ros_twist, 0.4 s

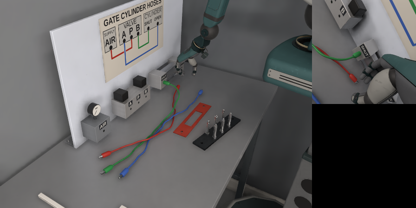R 531 43 103, -5 -25 -97, 90 40 -15, 34, tips 16 22 124, 21 72 125, 4 72 125. Base. Camera -176 992 713, 58 -60 -55, -72 -69 0

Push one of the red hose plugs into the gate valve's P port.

twist: {linear: {x: 0.045, y: -0.020, z: -0.071}, angular: {x: 0.33, y: -0.24, z: -0.57}}
gripper: {position: 0.035}
thumb: {thumb_x: 0.000, thumb_y: 0.000, thumb_z: 0.000}
index: {index_x: 0.000, index_y: 0.000, index_z: 0.000}
middle: {middle_x: 0.000, middle_y: 0.000, middle_z: 0.000}
cmd_vel: {linear: {x: 0.000, y: 0.000}, angular: {z: 0.000}}
